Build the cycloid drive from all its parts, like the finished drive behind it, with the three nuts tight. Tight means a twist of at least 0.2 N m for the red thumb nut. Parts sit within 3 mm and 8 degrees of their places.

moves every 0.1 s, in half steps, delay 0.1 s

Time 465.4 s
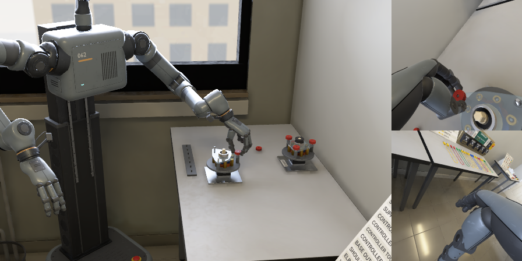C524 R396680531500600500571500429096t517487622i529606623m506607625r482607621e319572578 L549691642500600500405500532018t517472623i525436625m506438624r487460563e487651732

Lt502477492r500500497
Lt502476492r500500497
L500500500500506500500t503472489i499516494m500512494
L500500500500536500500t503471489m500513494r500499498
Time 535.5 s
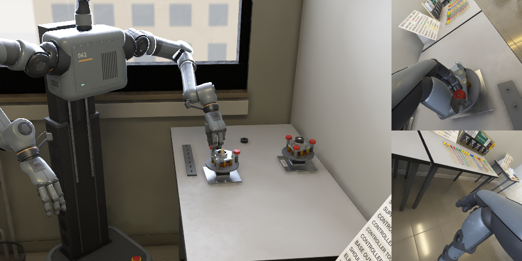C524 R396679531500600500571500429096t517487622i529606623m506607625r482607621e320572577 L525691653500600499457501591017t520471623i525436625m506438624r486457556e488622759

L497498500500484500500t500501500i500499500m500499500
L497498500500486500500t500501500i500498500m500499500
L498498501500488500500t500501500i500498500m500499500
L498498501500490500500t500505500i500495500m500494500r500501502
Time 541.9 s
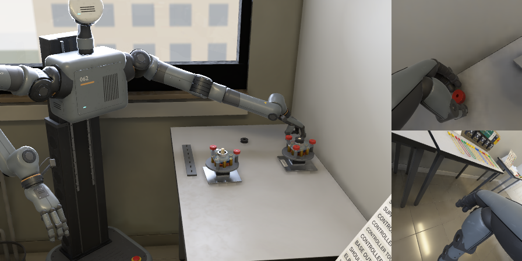C524 R396702531500600500571500429096t517487622i529606623m506607625r482607621e320594577 L623715716500600499403500475036t517480623i526427625m506427624r487460567e512647709

Lt500496500i499506499m500504500
Lt500497500i499506499m500504500
Lt500497500i500505500m500504500
Lt500496500m500504500
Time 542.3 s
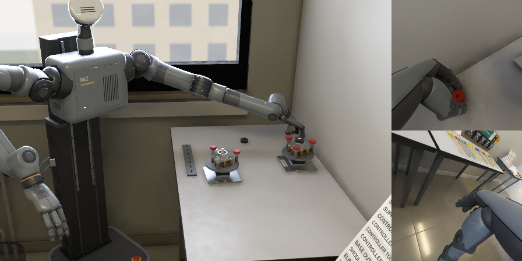C524 R396702531500600500571500429096t517487622i529606623m506607625r482607621e320594577 L624715717500600499403500475025t517475623i525435624m506432624r487460567e512647710

Lt500501500i500498500m500504500
Lm500504500
L500500500t500499500i500501500m500499500
Lt500493499i500504500m500500499r500500498
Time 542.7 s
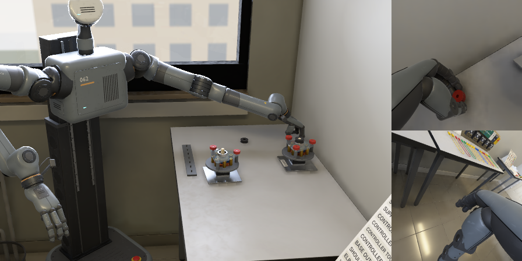C524 R396702531500600500571500429096t517487622i529606623m506607625r482607621e320594577 L623715717500600499403500475024t517476624i525434624m506437624r487460567e512647710

Lr500500497
Lt500495499r500500497
Lm500502500r500500497
hold
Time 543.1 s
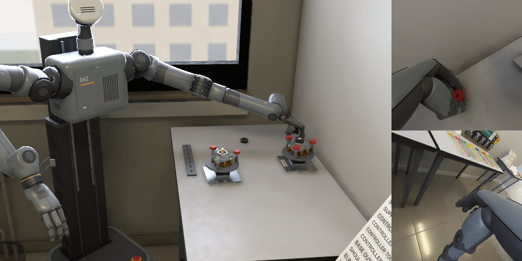C524 R396702531500600500571500429096t517487622i529606623m506607625r482607621e320594577 L623715716500600499403500475021t516473623i525436625m506436624r487460564e512647710

Li500503499r500499498
hold
hold
hold
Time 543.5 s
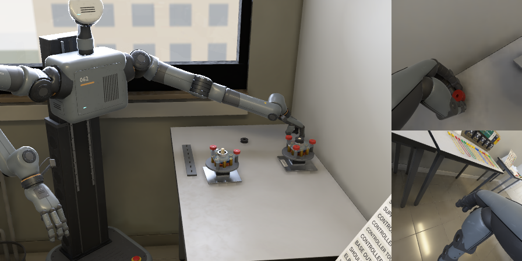C524 R396702531500600500571500429096t517487622i529606623m506607625r482607621e320594577 L624715716500600499403500475021t516473623i525436625m506436625r487459561e512647710

R500496500 L500496500e500494500
R500484500e499486498 L500484500e500484500
R500468500e500470500 L500466500e498470501
R498454501e501454502 L498454501e497466515
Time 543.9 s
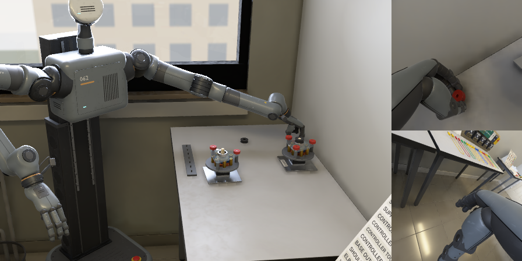C524 R396701531500600500571500429096t517487622i529606623m506607625r482607621e320593577 L624714716500600499403500475021t516473623i525436625m506436625r487459561e512645710

R498448501e505446504 L498448501e496464524
R498452501e504450502 L498452501e496464518
R498460501e500458500 L500458500e500460503
R500462500e499462498 L499462498e500460497
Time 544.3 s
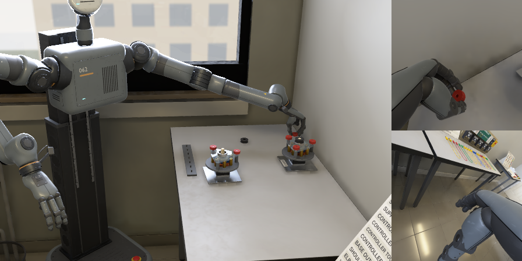C524 R396690531500600500571500429096t517487622i529606623m506607625r482607621e321582578 L623703717500600499403500475021t516473623i525436625m506436625r487459561e511638713

R502458499e500458500 L499458498t501496499e499458498
R500458500e499458498 L500458500r500500499e500456497
R498468501e496470498 L501468502e504454482
R498482501e495486496 L500484500e504466476
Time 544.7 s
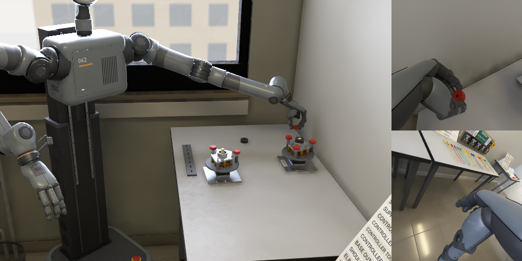C524 R396682531500600500571500429096t517487622i529606623m506607625r482607621e321573578 L623694716500600499403500475021t517474623i525436625m506436624r487459561e511629713

Le502486486
R500500497
hold
hold
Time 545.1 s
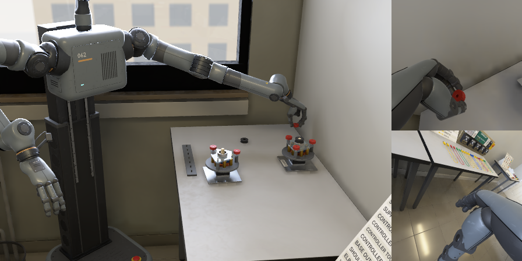C524 R396680531500600500571500429096t517487622i529606623m506607625r482607621e320572578 L623693716500600499403500475021t517474623i525436625m506436624r487459560e512624710

L486500488500504500500e484530548
L473496475500508500500e468546580
L455488464500514500500e456554587
L438486449500520500500e451550581
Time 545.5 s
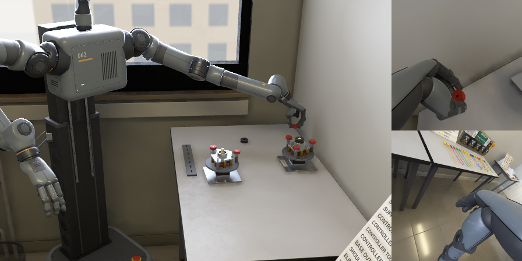C524 R396680531500600500571500429096t517487622i529606623m506607625r482607621e320572577 L621693714500600499402500478021t517474623i525436625m506436624r487459560e508629718

R500500500 L424486437500526500500
L418484429500530500500
L415486426498534501500
L416488424500538503500
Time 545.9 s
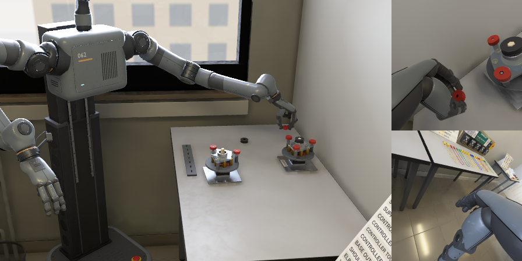C524 R396680531500600500571500429096t517487622i529606623m506607625r482607621e320572577 L606689701501600500400501496021t517474623i525436625m506436624r487459560e497638734

L417488425500540503500
L418488427500540503500
L421488430498538501500
L423490430498540501500
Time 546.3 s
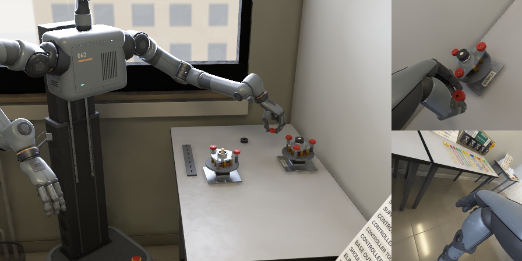C524 R396680531500600500571500429096t517487622i529606623m506607625r482607621e320572577 L589686685501600500403501523021t517474623i525436625m506436624r487459560e490640743

L423490430500540503500e493492518
L423490430500540503500e498490514
L423490430500540503500e499492508
L423488430498540501500
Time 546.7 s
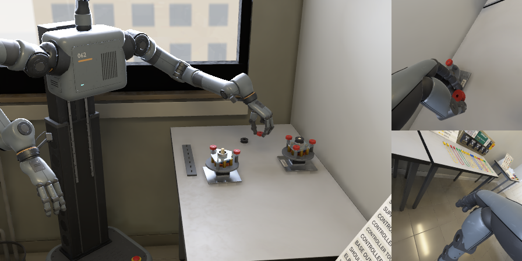C524 R396680531500600500571500429096t517487622i529606623m506607625r482607621e320572577 L573684670501600500413500550021t517474623i525436625m506436624r487459560e488640747

L421488430498540501500
L421490430500538503500
L419490428500538503500
L420488425500538500500
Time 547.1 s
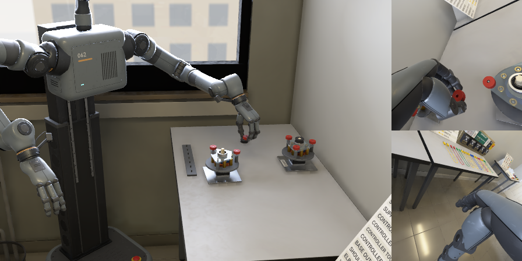C524 R396680531500600500571500429096t517487622i529606623m506607625r482607621e320572577 L556681655500600500431500573021t517474623i525436625m506436624r487459560e489639747

L417492425500536500500
L417496425498532501500
L421504430500528503500
L427514435498526501500
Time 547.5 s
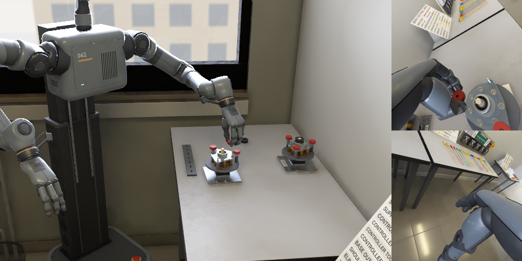C524 R396680531500600500571500429096t517487622i529606623m506607625r482607621e320572577 L539680638500600500453500588021t517474623i525436625m506436624r487459560e491640742

L449524453500518500500
L474532477500508500500
L491524492
L497512500498502501500
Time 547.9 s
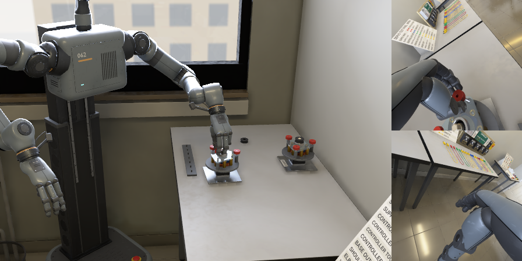C524 R396680531500600500571500429096t517487622i529606623m506607625r482607621e320572577 L528684628500600501465500594021t517474623i525436625m506436624r487459560e492644736

hold
hold
hold
L500500500498500497500
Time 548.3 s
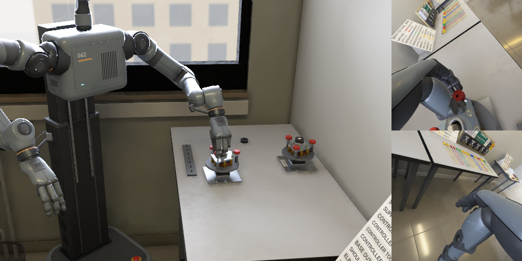C524 R396679531500600500571500429096t517487622i529606623m506607625r482607621e320572577 L528686628500600500466500594021t517474623i525436625m506436624r487459560e492644736

L500502503494498492500
L498504504
L500506503498500497500
L500508500
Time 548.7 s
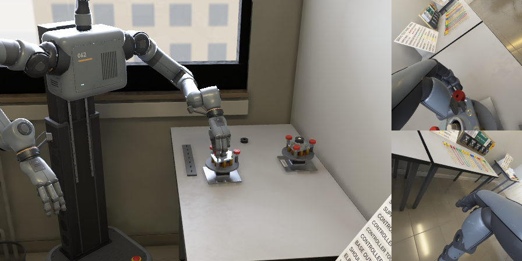C524 R396679531500600500571500429096t517487622i529606623m506607625r482607621e320572577 L528686628503600497465504594021t517474623i525436625m506436624r487459560e490645737

L500510500
L500510500
L500510500
L500512500
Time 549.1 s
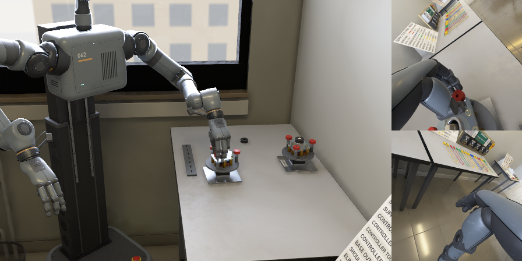C524 R396679531500600500571500429096t517487622i529606623m506607625r482607621e320572577 L528688628504600497465504594021t517474623i525436625m506436624r487459560e489646737

L500512500
L501510502
hold
L500500500t500497500i500502500
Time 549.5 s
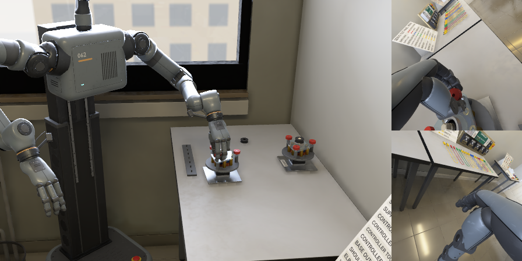C524 R396680531500600500571500429096t517487622i529606623m506607625r482607621e320572577 L528690628504600497465504594016t517471623i525438624m506437624r487459560e489646737

hold
Lt500499500m500501500
L500492500t500499500i500501500m500502500
L500482500
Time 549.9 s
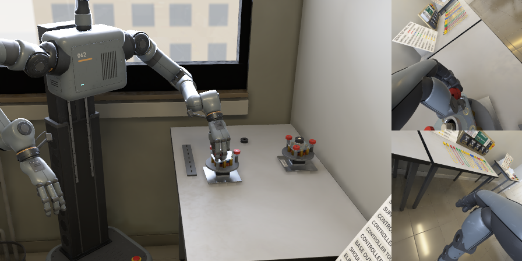C524 R396680531500600500571500429096t517487622i529606623m506607625r482607621e320572577 L528690628504600497465504594014t517469623i525439624m506437624r487459560e489646737

L495474494t500498500i500501500
L485470484500498500500r500500501
L474476472501496502500t500497500i500501500
L464488460501496502500i500501500m500502500
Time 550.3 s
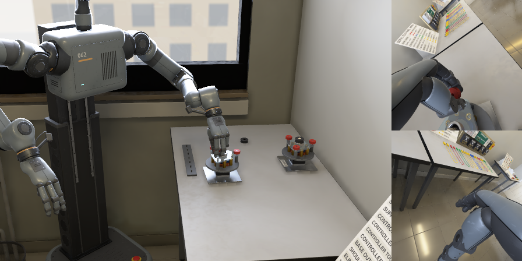C524 R396679531500600500571500429096t517487622i529606623m506607625r482607621e320572577 L526685626504600497464504593012t517468623i525440624m506439624r487459561e490646736

L459498453501496502500i500502500
L456502453501494502500t500498499m500503499
L460514458501494502500t500497499i500502499
L468530464501494502500
